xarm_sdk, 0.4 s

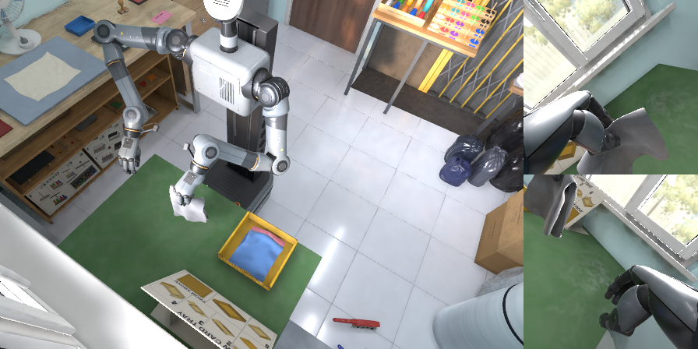R 509 -159 99, 19 8 -98, 91 37 20, 26, tips 17 26 123, 25 68 125, 6 68 125, -13 41 67. L 541 153 205, 18 1 -98, -98 -2 -18, 0, tips 17 -33 124, 24 -49 125, 6 -49 124, -14 -43 58. Base. Camera 894 627 1274, -48 -24 -84, -55 83 8
right.set_servo_cartesian([509.0, -159.0, 98.7, 168.2, 0.1, 112.2])
right.set_gripper_position(226)
right.move_thumb(16.9, 25.8, 123.5)
right.move_index(25.4, 67.8, 124.5)
right.move_middle(5.6, 68.0, 124.9)
right.move_ring(-13.1, 40.6, 66.7)
left.set_servo_cartesian([541.1, 153.4, 204.9, -169.3, 0.2, -89.1])
left.set_gripper_position(0)
left.move_thumb(16.5, -32.9, 124.3)
left.move_index(23.7, -49.4, 124.6)
left.move_middle(5.6, -49.2, 124.5)
left.move_ring(-13.5, -42.6, 57.6)
base.move(0.0, 0.0, 0.0)

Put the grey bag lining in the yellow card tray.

right.set_servo_cartesian([509.1, -159.0, 98.6, 168.2, 0.1, 112.2])
right.set_gripper_position(229)
right.move_thumb(16.5, 25.8, 124.0)
right.move_index(25.9, 67.8, 124.5)
right.move_middle(5.6, 68.3, 124.9)
right.move_ring(-13.3, 40.1, 66.6)
left.set_servo_cartesian([588.9, 242.6, 220.0, -172.0, 0.5, -90.2])
left.move_thumb(19.1, -56.3, 116.1)
left.move_index(22.7, -38.3, 120.2)
left.move_middle(5.6, -39.5, 119.4)
left.move_ring(-13.4, -42.7, 56.9)
